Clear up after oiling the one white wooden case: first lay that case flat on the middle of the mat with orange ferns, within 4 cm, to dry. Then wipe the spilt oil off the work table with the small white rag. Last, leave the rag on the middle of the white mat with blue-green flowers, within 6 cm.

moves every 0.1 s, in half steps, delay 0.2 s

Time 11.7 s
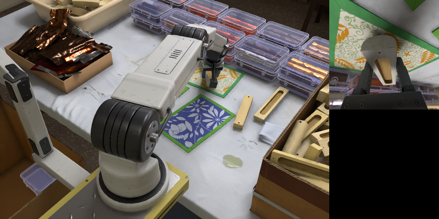C543 R539699511501594533400503493039

R503510499
R502506501
R500502500500500500521
hold
hold
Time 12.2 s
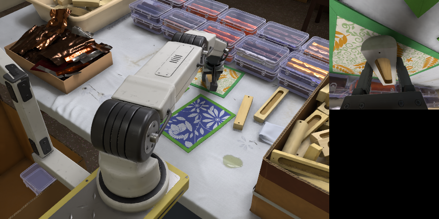C543 R539701511501594534400503493049

hold
hold
hold
R501492498
R500482496
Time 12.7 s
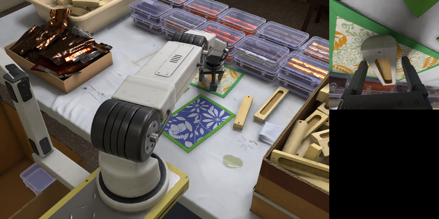C543 R539701511501594534400503493060

R501470492
R502462490
R501454487
R502452486
R502470490
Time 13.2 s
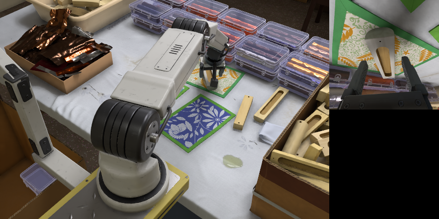C543 R539693509501594534400503493060

hold
R498500499
hold
R501498498
R506496492500504500500
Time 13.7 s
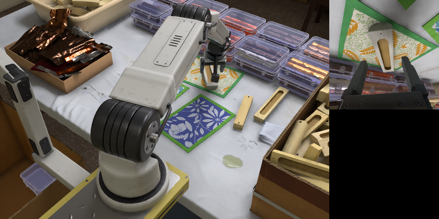C543 R539689507501594534400503493060

R513492481497506501500
R522488466493508501500
R529486454491512500500
R535484445491514500500
R537486440489516500497
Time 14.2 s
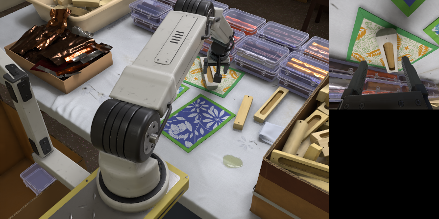C543 R544687501503595530400503500060

R538488438488516501500
R538490438488516501500
R538490438487516501500
R538492438487518501500
R537496440488516501500
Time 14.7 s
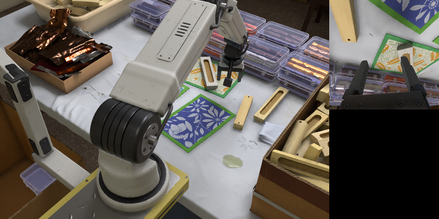C543 R554683484506598519401503514057

R538500438490516502497
R541502437490516502500
R543506436492514503500
R543508438492514503500
R542512440492514503500
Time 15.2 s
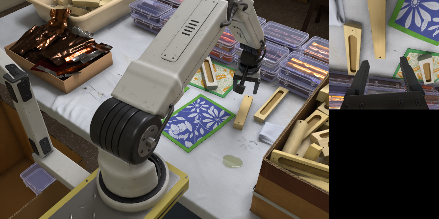C543 R564683468506599509404503528054

R539514441492514503500
R539514441492514503497
R539516441492514503500
R539518441492514503500
R533518449493512501500
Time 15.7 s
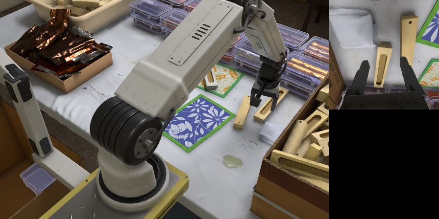C543 R575687452503600502409502540054

R525516458493510501496
R518514469495508502500
R514508478
R507504490
hold
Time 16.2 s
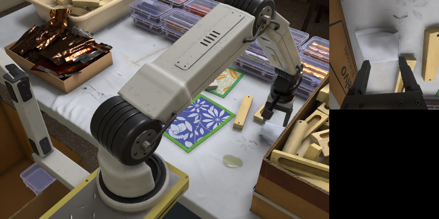C543 R582690442502600497412503548050

hold
hold
R502506501
R502512501
R500522500
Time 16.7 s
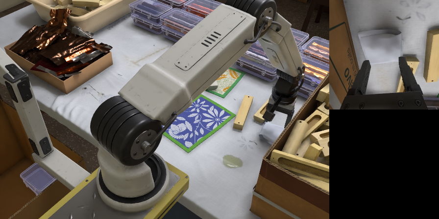C543 R582691441502600497412503548050

R499528502500502500497
R501534503
R504536502
R504532502
R504524502
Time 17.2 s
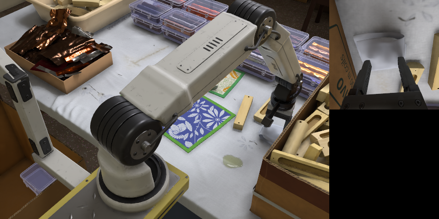C543 R582699442501600496413503548047

R502518501
R503514499500500500497
R501510498
hold
hold
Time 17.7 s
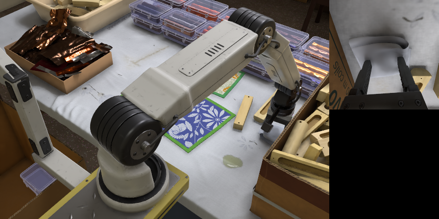C543 R583702442501600497413503548044

hold
hold
hold
hold
hold
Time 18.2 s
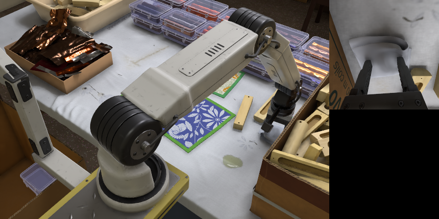C543 R583702442501600497413503549044

hold
hold
hold
hold
hold
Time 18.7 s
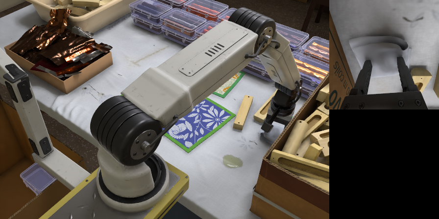C543 R583702442501600497413503549044

hold
hold
R498508499498498499490
R498508499498498499490
R498508499500500500490
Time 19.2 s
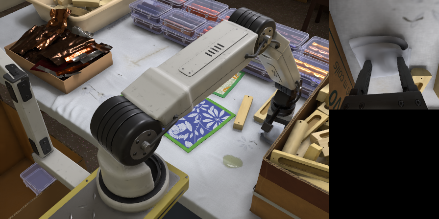C543 R583702442502600496412503548036

R499508497500500500490
R499508497500500500490
R499508497500500500490
R499508497500500500490
R499508497500500500492
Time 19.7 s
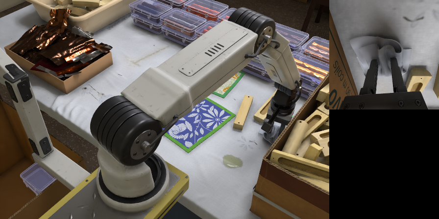C543 R583702442502600497412503548017

R497508497499500502494
R497508497497500501495
R499510497
hold
hold
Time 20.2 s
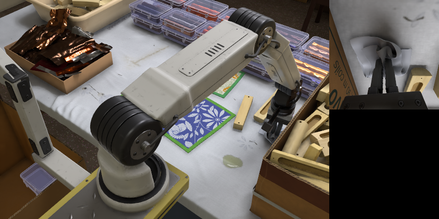C543 R583702442502600496412503548004

hold
R497508497500500500490
hold
hold
hold
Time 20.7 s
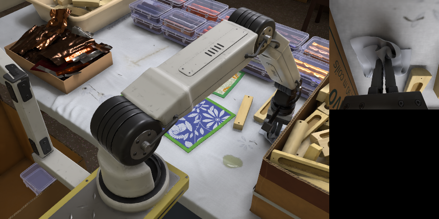C543 R583702442502600497412503548003

R496502498
R497492497
R496480494
R493472490
R483476484500504500500
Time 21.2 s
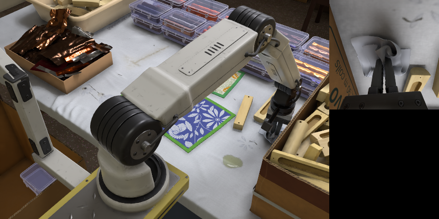C543 R583700441502600496412503548003

R472486475500506500500
R467494470500506500500
R465496471500506500500
R464498473499506502500
R463498475499506502500
